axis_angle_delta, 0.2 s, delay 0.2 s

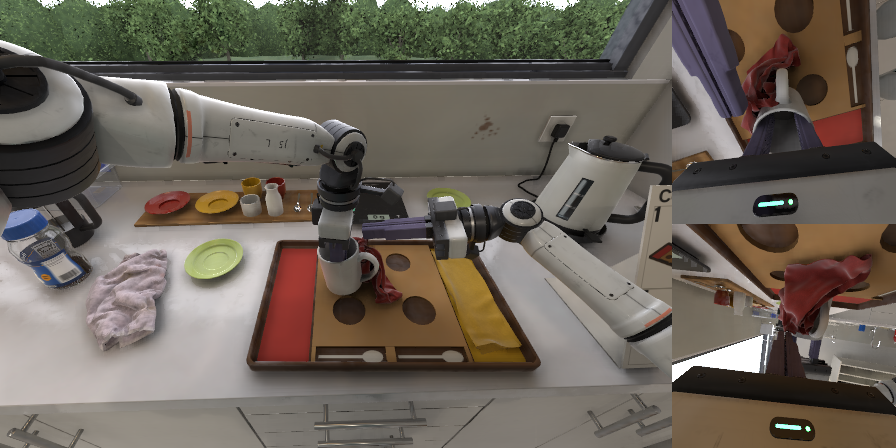R 549 -91 126, 20 96 -22, -98 21 1, 1. L 513 -30 58, 0 -1 -100, -98 20 0, 36. Base. Head -3 39. Camera 156 -5 466, 78 -4 -63, -5 -100 0

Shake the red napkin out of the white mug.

right position: 0.1 -0.1 0.0; rotation: 0.09 0.18 -0.98 0.4; gripper: 1.6
left position: -0.2 0.0 0.1; rotation: -0.40 -0.08 -0.91 0.4; gripper: 7.0
base: 0.0 0.0 0.0
